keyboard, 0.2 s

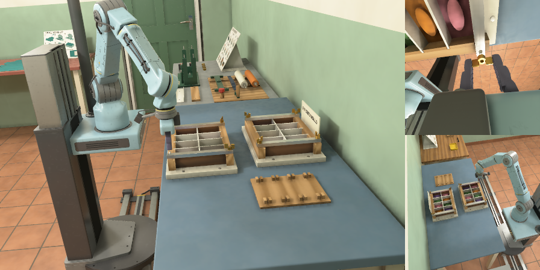R -144 492 1126, 0 100 0, 12 0 -99, 33. Base. Camera 603, -3 39 92, 100 7 0

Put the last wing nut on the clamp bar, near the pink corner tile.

> f3 s1 x32
